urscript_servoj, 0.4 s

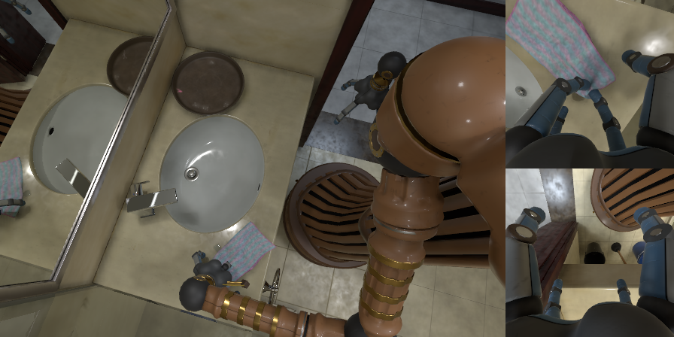R joints -35 -22 4 127 2 -104 -58, 323 -105 876, 0 0 -100, 0 100 0, 195, tips 0 -110 179, 109 0 179, 0 109 179, -109 0 179. L joints -23 -53 68 101 56 -84 -31, 49 676 857, 4 -14 -99, -97 -25 0, 155, tips 0 87 179, 12 0 179, 0 -87 179, -10 0 178. Torso joints 548. Camera 50 549 1955, 24 -14 -96, -49 -87 1
servoj([-0.6132, -0.3907, 0.0752, 2.2105, 0.0299, -1.8218, -1.0205]) # right
rq_move(0) # right
set_thumb([0.000, -0.110, 0.179]) # right
set_index([0.109, 0.000, 0.179]) # right
set_middle([0.000, 0.109, 0.179]) # right
set_ring([-0.109, 0.000, 0.179]) # right
servoj([-0.4019, -0.9226, 1.1785, 1.7564, 0.9743, -1.4575, -0.5448]) # left
rq_move(53) # left
set_thumb([0.000, 0.087, 0.179]) # left
set_index([0.012, 0.000, 0.179]) # left
set_middle([0.000, -0.087, 0.179]) # left
set_ring([-0.010, 0.000, 0.178]) # left
set_torso([0.548])

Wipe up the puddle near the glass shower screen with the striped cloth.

servoj([-0.4942, -0.9338, 1.2178, 1.6959, 0.9994, -1.4504, -0.6351]) # left
set_thumb([0.000, 0.088, 0.178]) # left
set_index([0.004, 0.000, 0.174]) # left
set_ring([-0.004, 0.000, 0.174]) # left
